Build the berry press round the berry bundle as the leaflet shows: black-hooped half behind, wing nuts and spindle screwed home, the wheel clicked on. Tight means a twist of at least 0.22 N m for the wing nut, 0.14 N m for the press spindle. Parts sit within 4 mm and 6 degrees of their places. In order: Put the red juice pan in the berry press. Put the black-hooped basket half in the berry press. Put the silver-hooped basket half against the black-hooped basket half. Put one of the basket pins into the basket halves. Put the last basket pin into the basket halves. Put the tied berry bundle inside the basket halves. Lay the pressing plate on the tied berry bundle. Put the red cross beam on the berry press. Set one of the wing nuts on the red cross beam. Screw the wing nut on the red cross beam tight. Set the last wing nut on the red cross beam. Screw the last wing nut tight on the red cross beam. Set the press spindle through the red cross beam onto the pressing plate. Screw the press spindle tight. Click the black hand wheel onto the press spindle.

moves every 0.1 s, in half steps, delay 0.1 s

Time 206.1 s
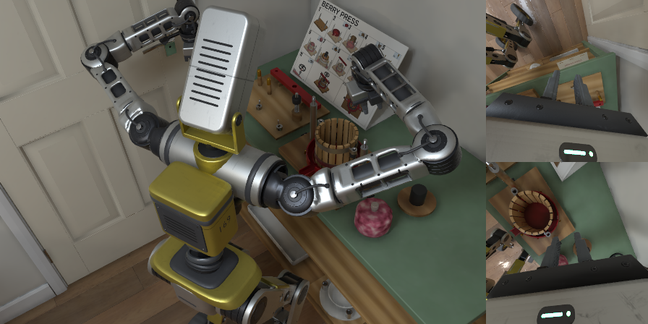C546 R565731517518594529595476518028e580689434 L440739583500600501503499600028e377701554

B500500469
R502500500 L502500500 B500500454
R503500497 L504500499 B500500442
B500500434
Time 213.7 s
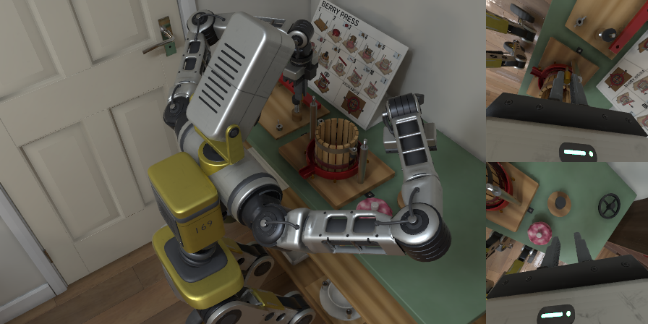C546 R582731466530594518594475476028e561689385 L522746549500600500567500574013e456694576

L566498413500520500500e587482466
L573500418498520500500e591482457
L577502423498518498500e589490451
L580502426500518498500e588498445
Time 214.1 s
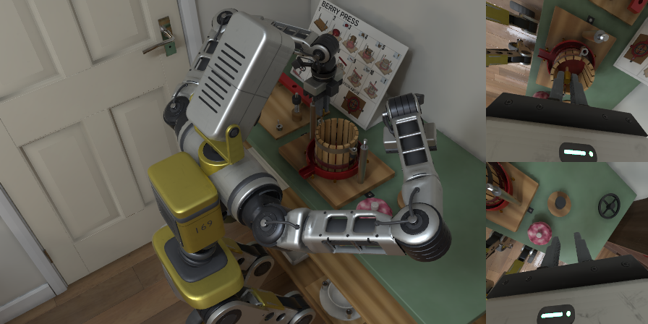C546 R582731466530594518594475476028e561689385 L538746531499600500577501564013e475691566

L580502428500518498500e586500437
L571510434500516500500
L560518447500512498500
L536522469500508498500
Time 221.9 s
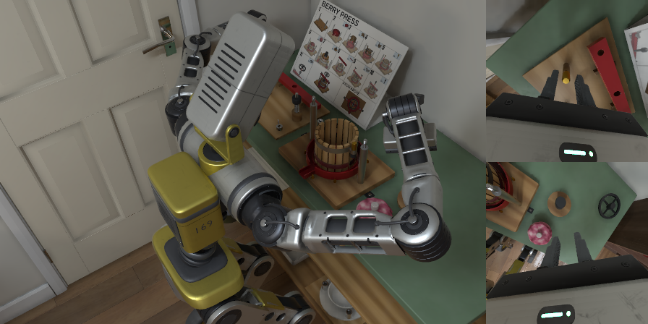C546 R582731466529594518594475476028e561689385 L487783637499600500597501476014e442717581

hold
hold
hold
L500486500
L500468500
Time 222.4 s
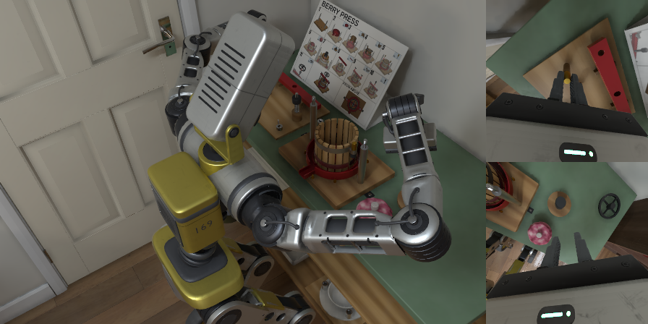C546 R582731466529594518594475476028e561689385 L487782637499600500597501476013e442717581

L500448500
L500440498
L500450498
L500470500
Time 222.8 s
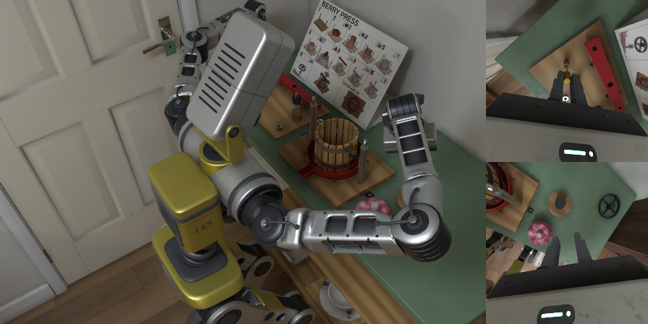C546 R582731466530594518594475476028e561689385 L487771637500600500597500476013e441713581

L500486502
L500496500
hold
hold
L510496490500496500500
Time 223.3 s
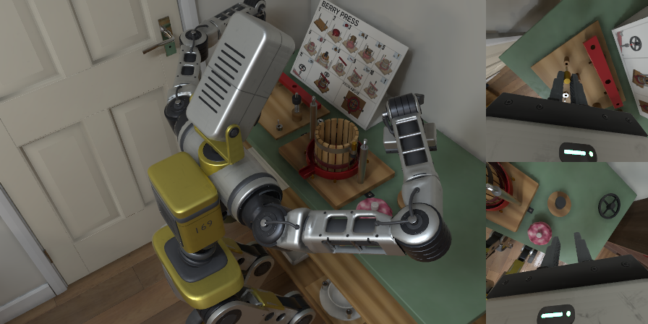C546 R582731466530594518594475476028e561689385 L487769637499600500597501476013e441712581

L523492476500492500500
L541486454500488500500
L555480436500484498500e496482499
L563478426500482498500
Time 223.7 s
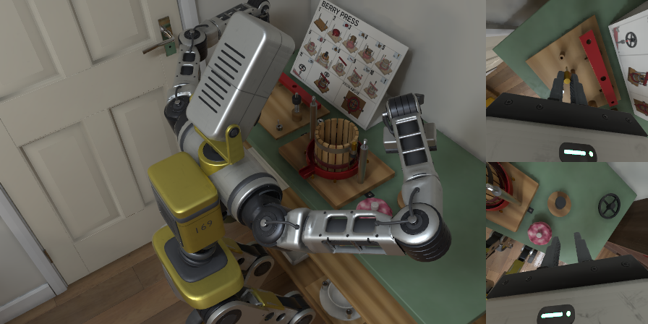C546 R582731466529594518594475476028e561689385 L493767630499600500599501483013e440710581

L567478423500480500500
L568480423498480500500
L568478423498480500500
L568476423500478500500
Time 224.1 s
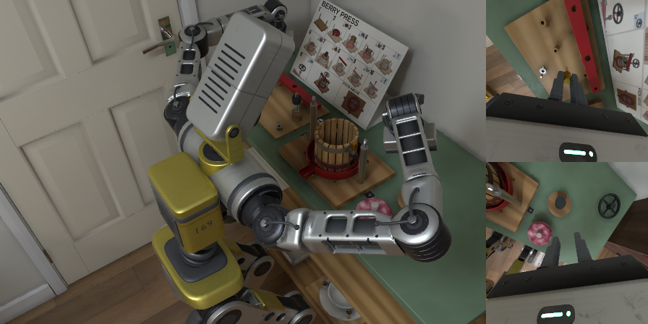C546 R582731466529594518594475476028e561689385 L507762613500600500600500497013e444707581

L568476423500478498500
L566478421500480498500
L561478418500480500500e545478490
L556476413500478500500e542476488
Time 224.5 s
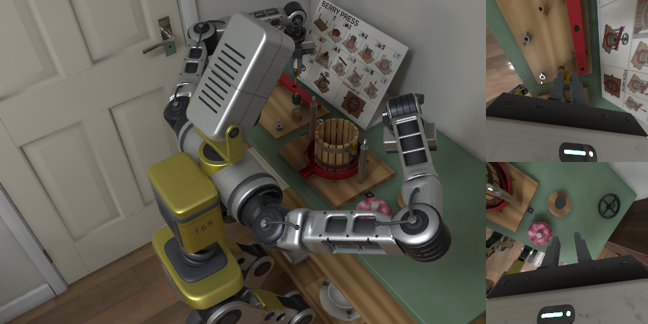C546 R582731466530594518594475476028e561689385 L522757596500600501599500513013e453704579

L554476412498478498500e542478486
L551478410498480498500
L551476410500480500500
L551474408500478500500
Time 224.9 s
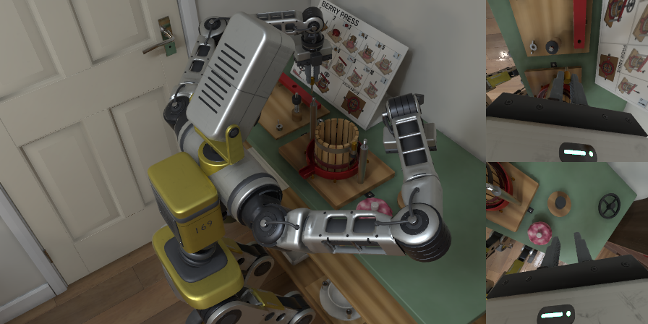C546 R582731466529594518594475476028e561689385 L533752577500600500596500528013e462699575

L546476407500478500500
L528480405500476500500
L506484408500476500500
L478500429498480498500e491482498
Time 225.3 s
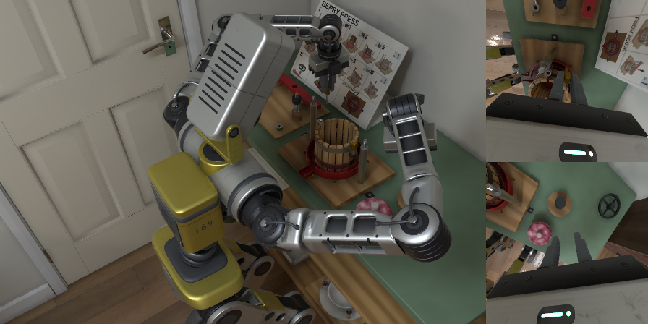C546 R582731466529594518594475476028e561689385 L541747557500600501590500545013e471695571

L459516454498486498500e472492511
L466522479498492500500
L487520495
L498514500
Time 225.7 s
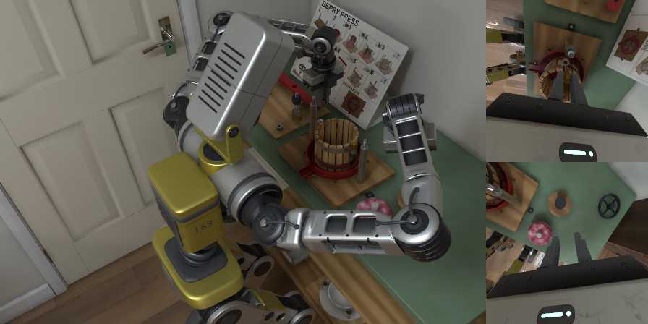C546 R582731466530594518594475476028e561689385 L534750548500600500585500552013e467695572

L498506500
L498502500
hold
hold
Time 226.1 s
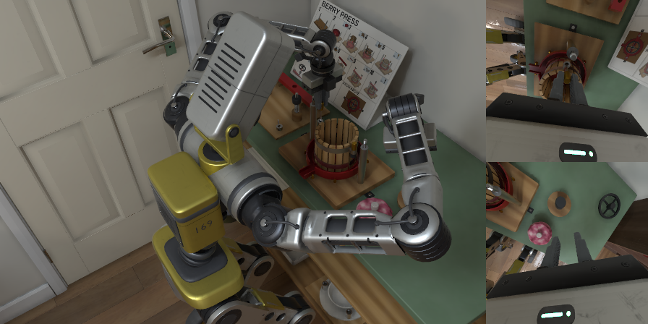C546 R582731466529594518594475476028e561689385 L534752548500600500585500552013e467695573

hold
L500508500500498500500
L500518500
L498526502
L498528502
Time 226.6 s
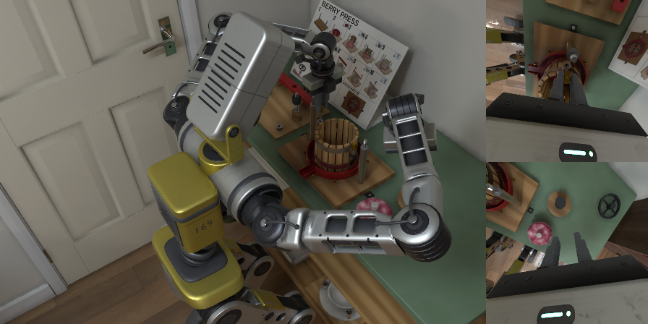C546 R582731466529594518594475476028e561689385 L534755548500600500585500553013e467697573

L500530500
L502530500
L504526499
L504520499
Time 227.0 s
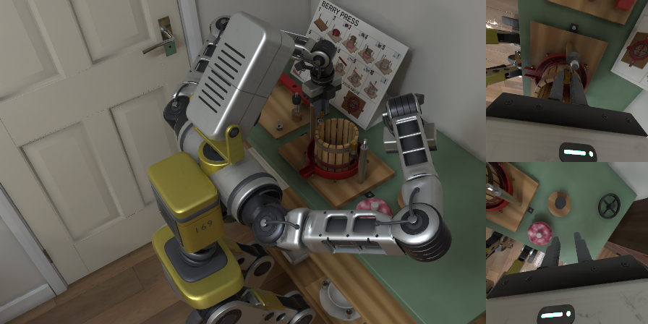C546 R582731466529594518594475476028e561689385 L534761548500600500585500553013e467700574

L502516500
L502514500500500498500
L502508500
hold
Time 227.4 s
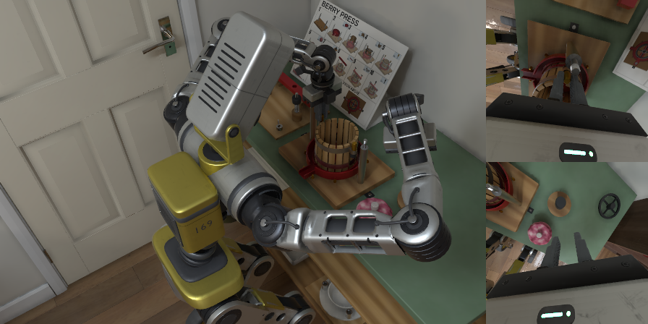C546 R582731466530594518594475476028e561689385 L535764548500600500585500553013e468701574

hold
L502502500500500500519
hold
L500502500
hold
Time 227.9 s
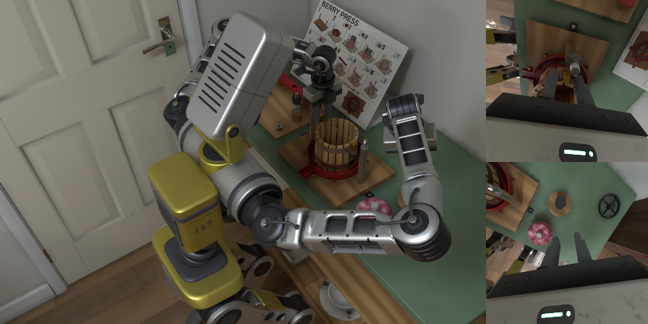C546 R582731466529594518594475476028e561689385 L535764548500600500585500553032e468701574

hold
hold
R494510501498500502514 L500484500
R484524504495500507500 L500464500
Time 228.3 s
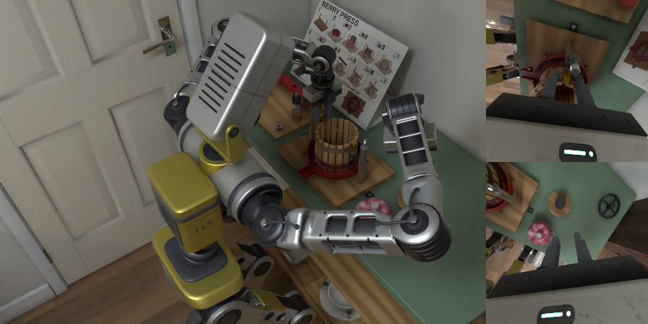C546 R582731466529594518594475476033e561689385 L535764548500600500585500553032e468701574

R471548507492502512500 L500434500500496500500
R459566509490502519500 L497412503500490500500
R451578511488502521500 L477414518500482500500e471462498
R449582510486502522500 L453432535500474500500e446470508
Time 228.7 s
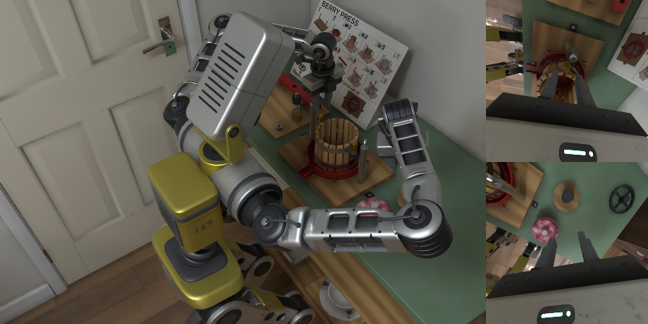C546 R575743468519597512596484476042e564691390 L534749549501600500582500557032e464694573

R449582512486502522500 L432462551500472500500
R453580511488502521500 L417486558500474500500
R465570508491502516500 L410498562500476502500
R476558503494500512500e509516522 L408500562500476502500
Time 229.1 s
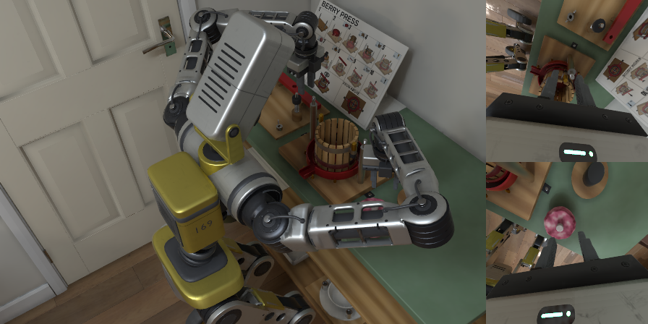C546 R565760470504600502597497476042e568696398 L519741560501600500569499572032e446695578

R488540503497500507500 L410508562500476502500
R496524501 L413514561500476500500
R500510500 L425518556500478500500
R500504500 L438518545500482502500
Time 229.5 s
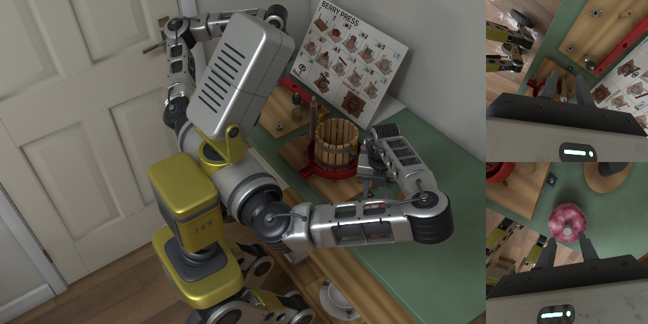C546 R563768470500600500597500475042e569698400 L500743573501600500555499584032e427703579

L458516532500488502500
L474510520500492502500
L488504509
L496502501
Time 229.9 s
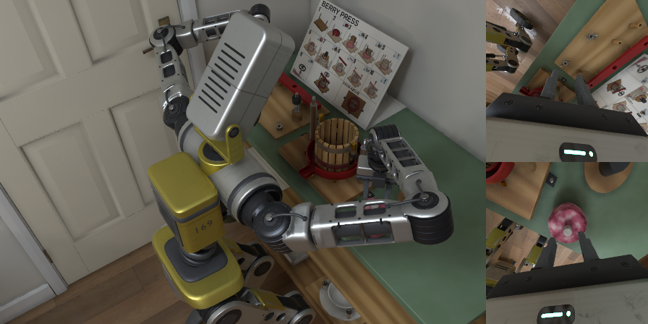C546 R563768470500600500597500475042e569698400 L491746579500600500548500588032e421706578

hold
hold
R502516500
R502534498
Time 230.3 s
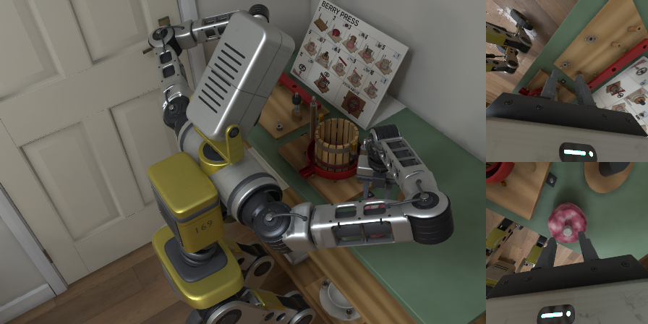C546 R563769470500600501597500475042e569698400 L491746579500600500548500588032e421706578

R502546498
R502548500498500500500
R500540502
R500528500
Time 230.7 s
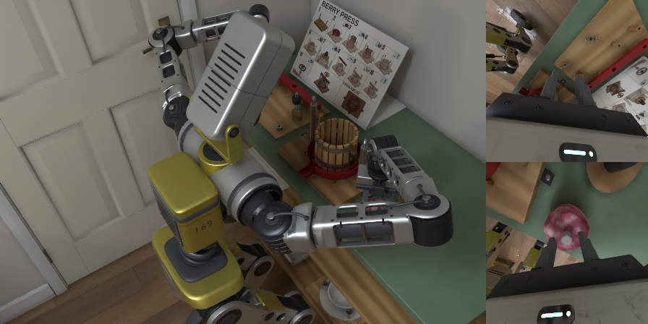C546 R563779470500600500597500475042e570703402 L491746579500600500548500588032e421706578

R500514500
hold
R500500500
R500500500500500500460
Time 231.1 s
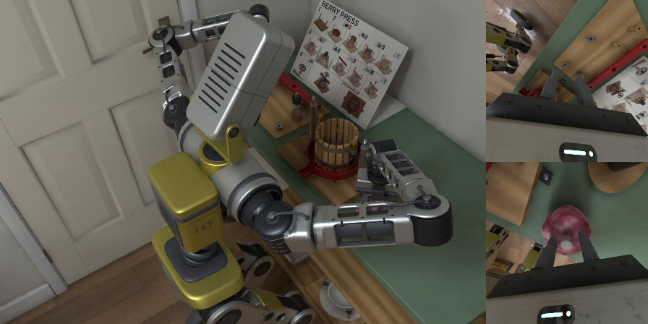C546 R563781470500600500597500475042e570703402 L491746579500600500548500588032e421706578

R500500500500500500460
R500500500500500500473
hold
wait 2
R502484500
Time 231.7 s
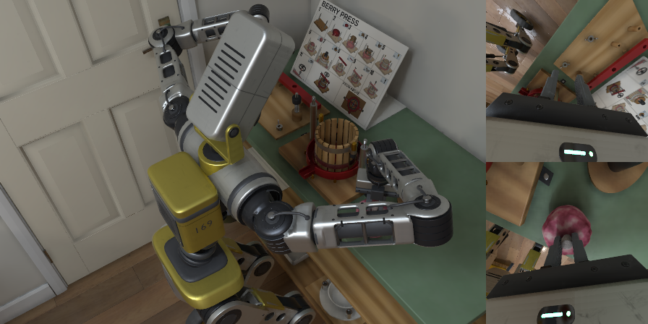C546 R563781470500600500597500475020e570703402 L491746579500600500548500588032e421706578

R502466498
R500442500
R498428500e490466490
R498438502e490470494
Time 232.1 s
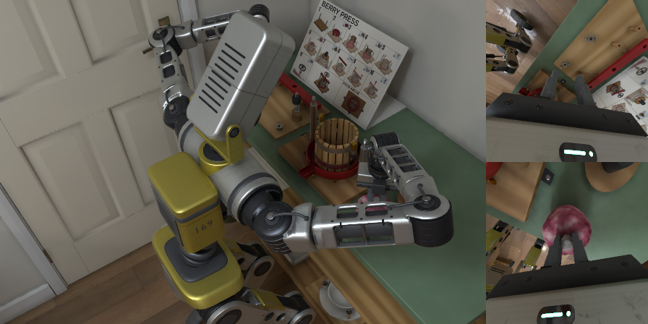C546 R563770470500600500597500475020e569699400 L491746579500600500548500588032e421706578

R500462502e495482495
R500484500
hold
hold
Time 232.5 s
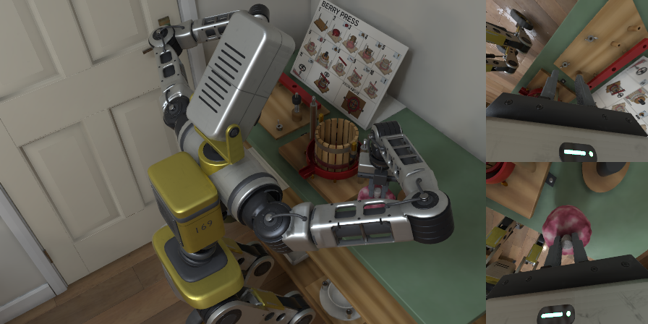C546 R563766470500600500597500475020e568697400 L491746579500600500548500588032e421706578

R500496500
R498494502
R492486510500504500500
R483476522500508500500
R470458540500516498500
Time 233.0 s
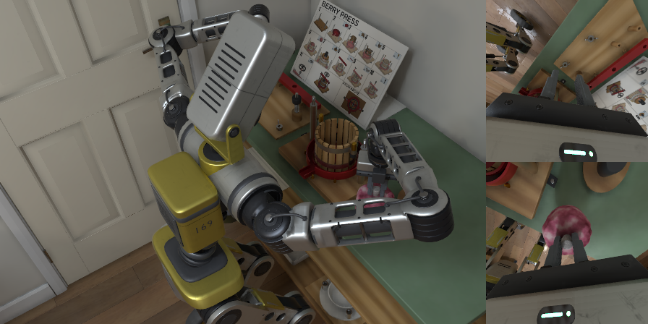C546 R562763472500600500596500473020e568696402 L491746579500600500548500588032e421706578

R457440555502524498500
R449430565502526500500
R447430565500528500500e478452567
R448432567500528500500e473452570 Le498496498
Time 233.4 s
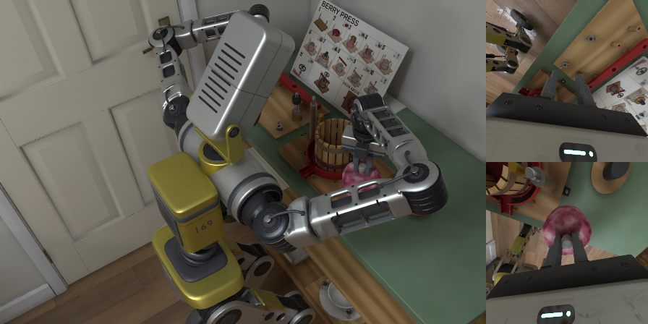C546 R552750485500600500589500455020e566687415 L491747579500600500548500588032e421706578

R449434571502528500500e469456571
R450446579502528500500e467466579
R455462590502530500500e461476589
R461478599500530500500e456486596
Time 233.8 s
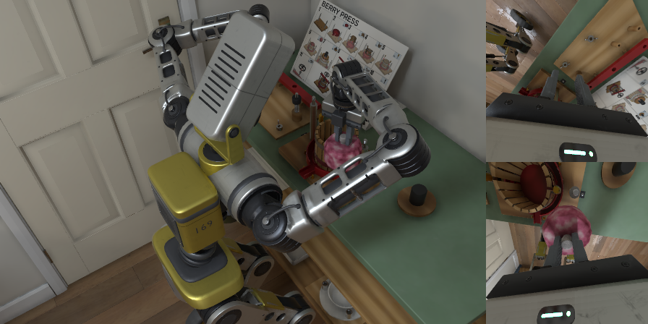C546 R541739503500600500577500436020e558679433 L491746579500600500548500588032e421706578

R468488602500528500500
R487494604502530500500
R506498599502532500500
R532508575500526500500
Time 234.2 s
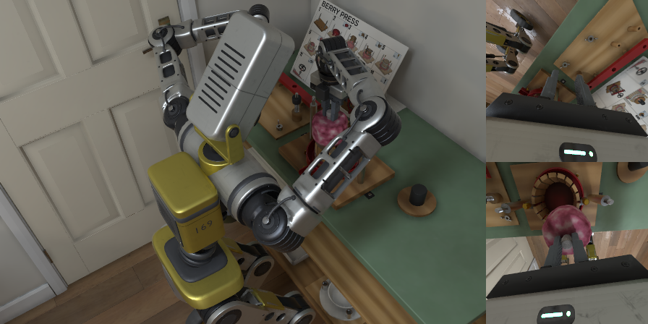C546 R538738525500600500561500421020e548681453 L491746579500600500548500588032e421706578

R546516549500520500500
R540520522502512500500
R520518506
R506512501
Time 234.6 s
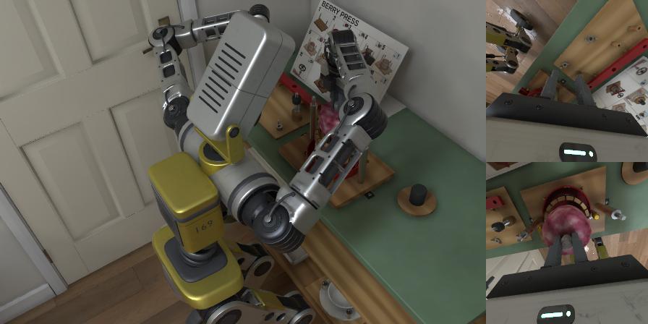C546 R544742532500600500553500415020e547686459 L491746579500600500548500588032e421706578

hold
R502500500
hold
hold
hold
